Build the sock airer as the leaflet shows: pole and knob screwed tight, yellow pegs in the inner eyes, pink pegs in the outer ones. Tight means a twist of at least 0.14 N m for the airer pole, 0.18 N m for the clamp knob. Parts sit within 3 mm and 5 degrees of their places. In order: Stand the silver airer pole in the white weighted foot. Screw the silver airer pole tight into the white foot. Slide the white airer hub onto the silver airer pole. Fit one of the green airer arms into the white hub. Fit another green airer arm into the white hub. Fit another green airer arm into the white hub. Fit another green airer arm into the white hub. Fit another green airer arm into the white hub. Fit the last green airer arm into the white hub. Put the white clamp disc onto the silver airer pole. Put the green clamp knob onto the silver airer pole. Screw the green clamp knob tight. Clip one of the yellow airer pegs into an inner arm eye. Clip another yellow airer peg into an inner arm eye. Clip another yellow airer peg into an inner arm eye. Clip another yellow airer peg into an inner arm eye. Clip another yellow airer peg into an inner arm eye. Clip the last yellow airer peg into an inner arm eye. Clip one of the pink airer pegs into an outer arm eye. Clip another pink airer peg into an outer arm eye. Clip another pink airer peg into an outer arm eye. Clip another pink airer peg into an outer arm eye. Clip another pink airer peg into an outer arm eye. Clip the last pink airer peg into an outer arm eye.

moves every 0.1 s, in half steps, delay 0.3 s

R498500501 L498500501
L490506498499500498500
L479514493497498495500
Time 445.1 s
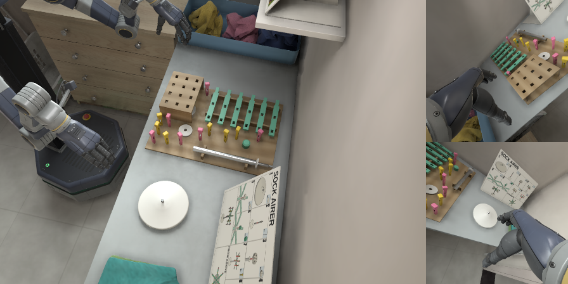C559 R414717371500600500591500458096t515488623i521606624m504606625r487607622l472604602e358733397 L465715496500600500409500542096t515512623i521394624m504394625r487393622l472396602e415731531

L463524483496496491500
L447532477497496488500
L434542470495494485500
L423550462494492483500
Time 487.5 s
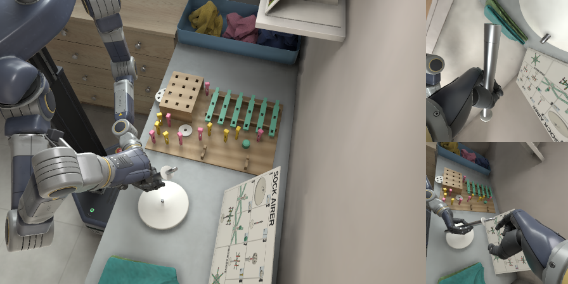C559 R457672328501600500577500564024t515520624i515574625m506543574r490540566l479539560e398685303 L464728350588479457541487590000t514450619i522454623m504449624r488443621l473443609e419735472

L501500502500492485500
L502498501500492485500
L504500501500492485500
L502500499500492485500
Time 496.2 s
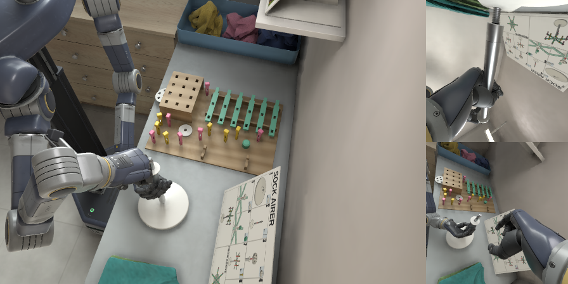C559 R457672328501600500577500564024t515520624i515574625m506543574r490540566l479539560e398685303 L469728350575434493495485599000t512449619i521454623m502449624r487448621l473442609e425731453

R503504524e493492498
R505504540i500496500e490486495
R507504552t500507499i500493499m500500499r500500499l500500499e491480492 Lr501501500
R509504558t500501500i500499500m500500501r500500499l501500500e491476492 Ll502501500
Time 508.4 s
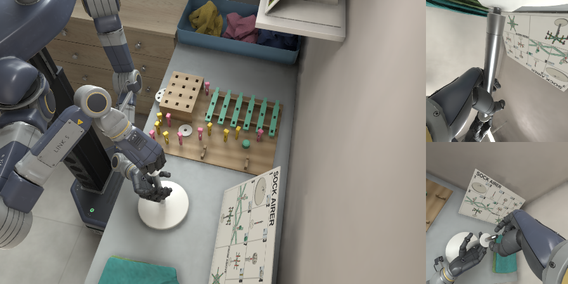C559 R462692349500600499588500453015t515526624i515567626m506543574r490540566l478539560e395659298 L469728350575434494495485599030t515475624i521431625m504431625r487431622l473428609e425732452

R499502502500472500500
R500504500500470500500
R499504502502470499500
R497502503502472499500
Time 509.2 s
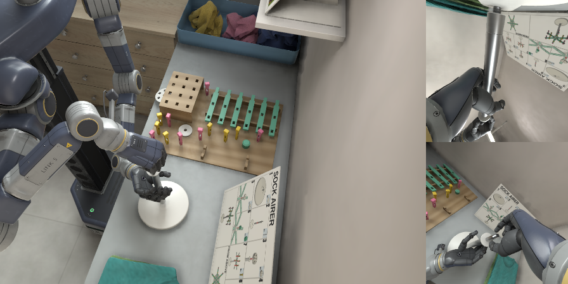C559 R462693350499600501600501496015t515526624i515567626m506543574r490540566l478539560e383670299 L469728350575434494495485599030t515475624i521431625m504431625r487431622l473428609e425732453

R499502502500470500500
R499502502500472500500
R499502504500474500500
R499502502500478500500
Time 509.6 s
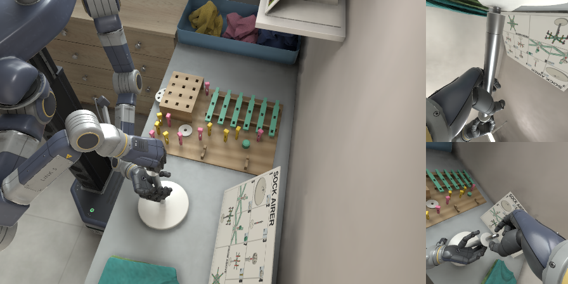C559 R462693350499600500598501519015t515526624i515567626m506543574r490540566l478539560e381674300 L469728350575434494495485599030t515475624i521431625m504431625r487431622l473428609e425732453

R499504502500484500500
R499504502500488500500
hold
hold
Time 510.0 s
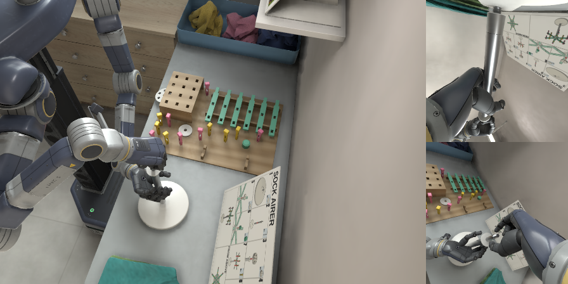C559 R462693350499600500592501538015t515526624i515567626m506543574r490540566l478539560e382677300 L469728350575434494495485599030t515475624i521431625m504431625r487431622l473428609e425732453

Rt500504500i500495500
Rt500505500
Rt500505500i500494500
Rt500504500i500494500
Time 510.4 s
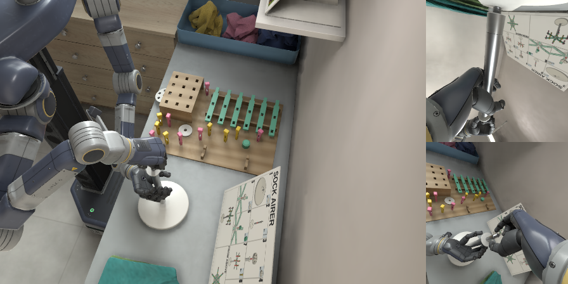C559 R462693350499600500590501543015t515526624i515567626m506543574r490540566l478539560e382678300 L469728350575434494495485599030t515475624i521431625m504431625r487431622l473428609e425732453

Rt500504500i501494500
Rt500504500i501494500
Rt500505500i501494500
Rt500503499i500496498
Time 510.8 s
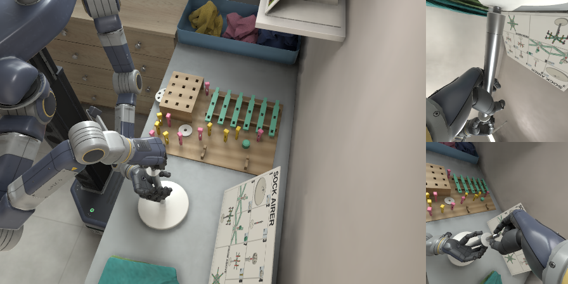C559 R462693350499600500590501543006t515531624i515561626m506543574r490540566l478539560e382678300 L469728350575434494495485599030t515475624i521431625m504431625r487431622l473428609e425732453

Rt500507498i501492497m500500498r500500498l500501498
Rt501511496i502488495m500500497r500500497l501500497
Rm500500497r500500497l501501497
Rt501512496i502487495m500500497r500500497l501501497
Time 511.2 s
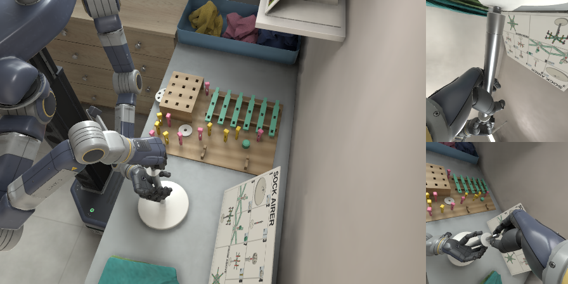C559 R462693350499600500590501543002t515534625i516557627m506543574r490540566l478539560e382678300 L469728350575434494495485599030t515475624i521431625m504431625r487431622l473428609e425732453

Rm500500497r500500497
Rm500500497r500500497l500500498
Rm500500497r500500497l500500498
Rt501510497i502489496m500500497l500500498
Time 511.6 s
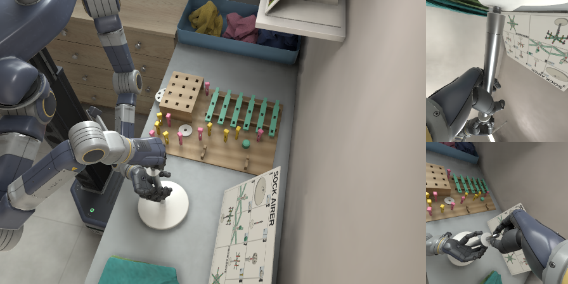C559 R462693350499600500590501543000t515535624i516556626m506544570r490540562l479540556e382678300 L469728350575434494495485599030t515475624i521431625m504431625r487431622l473428609e425732453

Rt501506498i501493498m500500497r500501497l500501498
Rt501505499i501494499m500501498r500501499
Ri501494498r500502500l500501500
Rm500500501l500500501
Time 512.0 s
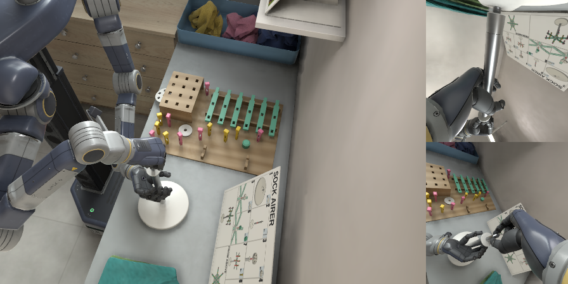C559 R462693350499600500590501543001t515534624i516556626m507544567r490540559l479540553e382678300 L469728350575434494495485599030t515475624i521431625m504431625r487431622l473428609e425732453

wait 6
Ri501494498m500500501r500500501l500500501
Rt500496500i500504500m500500502r500500502l500500502
Rt498495500i501505500m500500503r500499503
Rt495497500i505503500m500500503l500499502
Rt491501500i509499500m500500503r500500502
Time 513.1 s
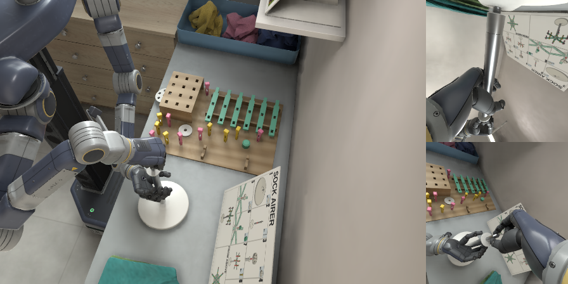C559 R462693350499600500590501543002t515534625i516557626m507544567r490542559l478541554e382678300 L469728350575434494495485599030t515475624i521431625m504431625r487431622l473428609e425732453

Rt490505500i510495500r500500502l501500502
Rt493506500i506494500m500500502
Rt500508500i500493499
Rt507510499i495489497r500500501l500500501
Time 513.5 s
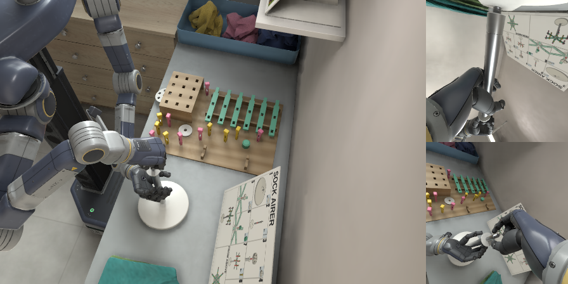C559 R462693350499600500590501543006t508531625i523560626m507544571r490542562l478540556e382678300 L469728350575434494495485599030t515475624i521431625m504431625r487431622l473428609e425732453

Rt510512498i494488496m500500501
Rt510506499i496492498
Rt510506499r500500501
Rt511506498
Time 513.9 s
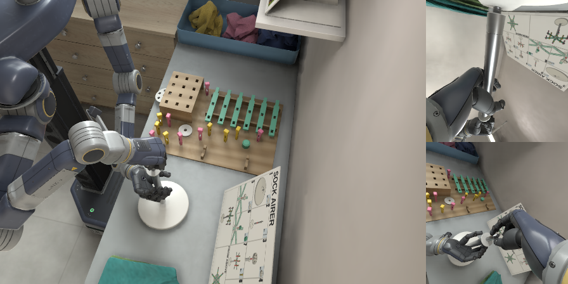C559 R462693350499600500590501543000t506539625i525552625m507544572r490541564l479540557e382678300 L469728350575434494495485599030t515475624i521431625m504431625r487431622l473428609e425732453

Rt511507498i497492496
Rt511508497i496491495l500500501
Rt511509497i496491495
Rt511511496m500500501
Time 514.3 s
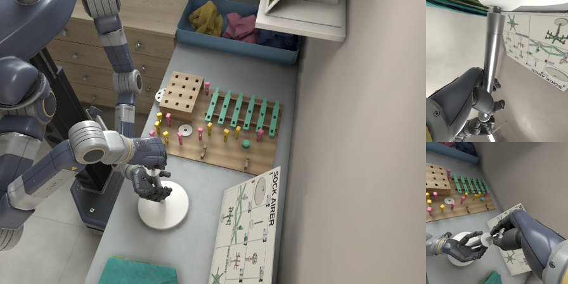C559 R462693350499600500590501543000t508538624i523553626m507544573r490541565l479540558e382678300 L469728350575434494495485599030t515475624i521431625m504431625r487431622l473428609e425732453

Ri498489496
hold
Rt505498500i498502500
Rt504495500i499505500
